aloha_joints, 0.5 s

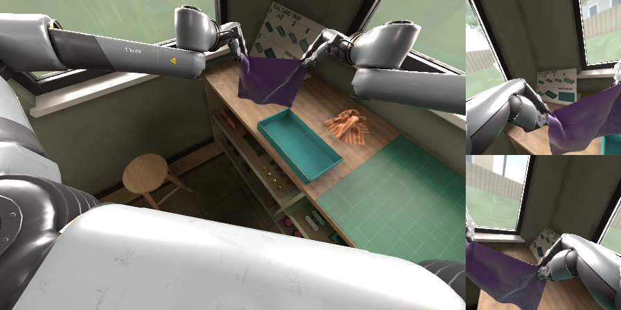R joints 93 82 -100 117 32 -26 105, 658 -130 1132, 31 43 -85, 94 0 34, 0, tips 15 39 125, 24 52 125, 6 52 127, -13 48 121. L joints 92 74 -96 116 32 -33 108, 662 75 1130, 30 -42 -85, -94 0 -33, 0, tips 15 -38 124, 24 -50 125, 6 -50 125, -13 -47 121. Torso joints 676. Base. Head 10 60. Camera 118 11 1414, 49 9 -87, 17 -98 0
[1.611, 1.284, -1.684, 2.019, 0.550, -0.577, 1.891, 0.00, 0.015, -0.038, 0.124, 0.024, -0.050, 0.125, 0.006, -0.050, 0.125, -0.013, -0.047, 0.121, 1.629, 1.431, -1.746, 2.047, 0.560, -0.451, 1.838, 0.00, 0.015, 0.039, 0.125, 0.024, 0.052, 0.125, 0.006, 0.052, 0.127, -0.013, 0.048, 0.121, 0.676, 0.000, 0.000, 0.000, 0.175, 1.048]

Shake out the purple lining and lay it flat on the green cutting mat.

[1.612, 1.286, -1.683, 2.023, 0.548, -0.582, 1.893, 0.00, 0.018, -0.056, 0.118, 0.023, -0.040, 0.121, 0.006, -0.045, 0.122, -0.012, -0.047, 0.121, 1.628, 1.436, -1.745, 2.051, 0.558, -0.451, 1.839, 0.00, 0.018, 0.062, 0.118, 0.023, 0.042, 0.121, 0.006, 0.044, 0.123, -0.013, 0.048, 0.121, 0.676, -0.044, 0.000, -0.005, 0.172, 1.046]
